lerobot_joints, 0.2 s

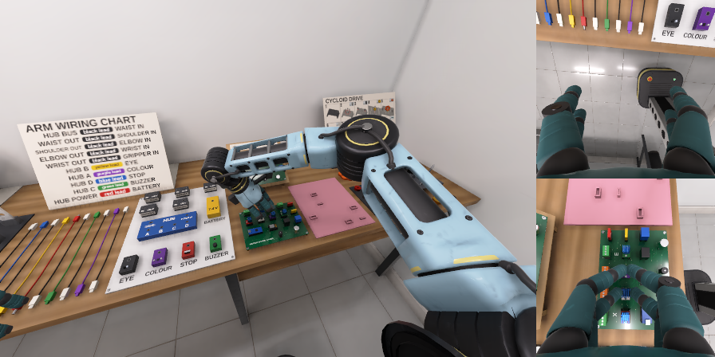R joints 105 17 -114 85 -86 102 66, 489 -158 873, -3 -53 -85, -100 6 0, 0, tips 18 -5 131, 19 8 131, -19 13 131, -19 -12 131. L joints 101 90 -74 125 -74 112 -52, 333 361 990, 0 0 -100, 0 -100 0, 112, tips 19 66 131, 19 -66 131, -19 -66 131, -19 66 131. Torso joints 592. Base. Camera 133 -28 1303, 72 -27 -63, -35 -94 0
{"right_j1.pos": 105.5, "right_j2.pos": 16.6, "right_j3.pos": -113.7, "right_j4.pos": 84.6, "right_j5.pos": -85.7, "right_j6.pos": 102.4, "right_j7.pos": 66.4, "right_grip.pos": 0, "right_thumb_x.pos": 18.5, "right_thumb_y.pos": -4.6, "right_thumb_z.pos": 130.9, "right_index_x.pos": 18.6, "right_index_y.pos": 8.3, "right_index_z.pos": 130.9, "right_middle_x.pos": -18.6, "right_middle_y.pos": 13.3, "right_middle_z.pos": 131.3, "right_ring_x.pos": -18.6, "right_ring_y.pos": -12.2, "right_ring_z.pos": 131.2, "left_j1.pos": 101.3, "left_j2.pos": 90.3, "left_j3.pos": -74.5, "left_j4.pos": 125.5, "left_j5.pos": -73.9, "left_j6.pos": 111.6, "left_j7.pos": -51.8, "left_grip.pos": 100, "left_thumb_x.pos": 18.6, "left_thumb_y.pos": 66.1, "left_thumb_z.pos": 131.0, "left_index_x.pos": 18.6, "left_index_y.pos": -66.1, "left_index_z.pos": 131.0, "left_middle_x.pos": -18.6, "left_middle_y.pos": -66.1, "left_middle_z.pos": 131.0, "left_ring_x.pos": -18.6, "left_ring_y.pos": 66.1, "left_ring_z.pos": 131.0, "t1.pos": 592.4, "forward.pos": 0.0, "left.pos": 0.0, "turn_left.pos": 0.0}

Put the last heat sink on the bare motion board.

{"right_j1.pos": 103.7, "right_j2.pos": 15.2, "right_j3.pos": -114.3, "right_j4.pos": 83.1, "right_j5.pos": -86.1, "right_j6.pos": 101.0, "right_j7.pos": 67.5, "right_grip.pos": 0, "right_thumb_x.pos": 18.5, "right_thumb_y.pos": -1.9, "right_thumb_z.pos": 129.9, "right_index_x.pos": 18.6, "right_index_y.pos": 4.2, "right_index_z.pos": 129.1, "right_middle_x.pos": -18.6, "right_middle_y.pos": 7.4, "right_middle_z.pos": 129.4, "right_ring_x.pos": -18.6, "right_ring_y.pos": -6.4, "right_ring_z.pos": 129.3, "left_j1.pos": 101.3, "left_j2.pos": 90.3, "left_j3.pos": -74.5, "left_j4.pos": 125.5, "left_j5.pos": -73.8, "left_j6.pos": 111.6, "left_j7.pos": -51.7, "left_grip.pos": 100, "left_thumb_x.pos": 18.6, "left_thumb_y.pos": 66.1, "left_thumb_z.pos": 131.0, "left_index_x.pos": 18.6, "left_index_y.pos": -66.1, "left_index_z.pos": 131.1, "left_middle_x.pos": -18.6, "left_middle_y.pos": -66.1, "left_middle_z.pos": 131.1, "left_ring_x.pos": -18.6, "left_ring_y.pos": 66.1, "left_ring_z.pos": 131.0, "t1.pos": 592.4, "forward.pos": 0.0, "left.pos": 0.0, "turn_left.pos": 0.0}
